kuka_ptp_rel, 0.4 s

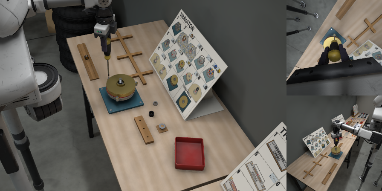R joints -107 110 75 117 65 93 24, 533 277 1095, 0 0 -100, 60 80 0, 31. Torso joints 669. Base. Camera 248 -831 1982, 26 64 -72, 93 -36 3

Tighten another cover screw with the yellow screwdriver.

PTP_REL {A1 -0.20, A2 0.03, A3 -0.30, A4 0.45, A5 -0.25, A6 -0.22, A7 -50.46}
GRIP(0.0)
